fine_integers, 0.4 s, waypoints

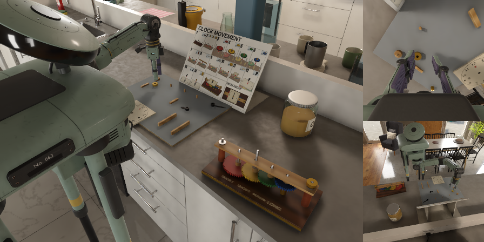R 722 298 88, -1 -1 -100, -78 -62 1, 41. Base. Camera -116 -616 719, 59 54 -60, 65 -76 -5
72171,29758,8779,28175,-13567,-24,4125,0,0,0

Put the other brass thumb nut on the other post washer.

72752,32357,5683,29152,-11616,-64,4126,-2,-4,1
